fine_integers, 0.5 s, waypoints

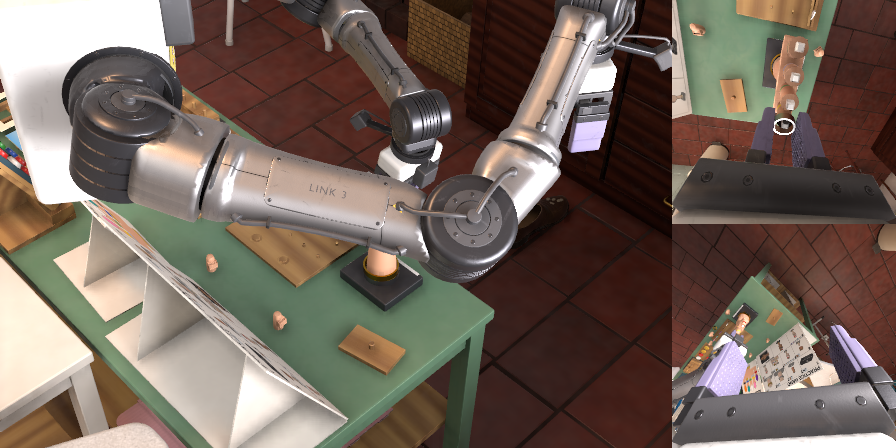R 590 -122 560, 0 0 -100, 0 -100 0, 94. L 421 107 255, -11 17 -98, 83 56 0, 22. Camera 157 -1083 1350, 9 71 -69, 99 -14 -2
59035,-12178,55967,31412,-1,4,9400,42101,10670,25484,-13828,-26146,-1433,2243

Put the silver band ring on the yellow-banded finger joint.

59043,-12162,55957,31412,-52,6,9400,42127,10879,25084,-14229,-26879,-755,19
